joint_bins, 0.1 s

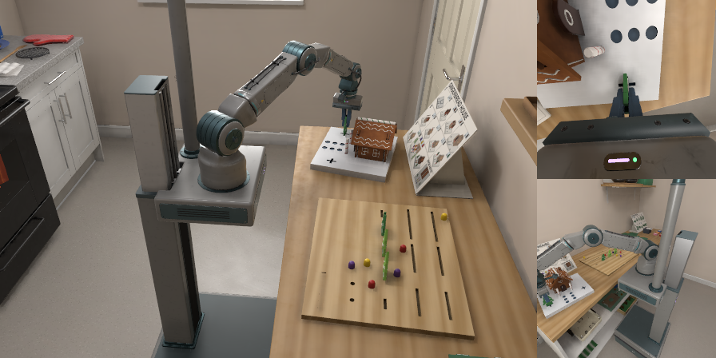R joints -53 64 3 56 -3 60 160, 457 554 76, 0 0 -100, -97 24 0, 6. Torso joints 602. Base. Camera 359 -1272 984, -10 83 -55, 99 11 -1

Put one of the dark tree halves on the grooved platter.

128 129 128 127 128 128 128 9 128 128 128 128
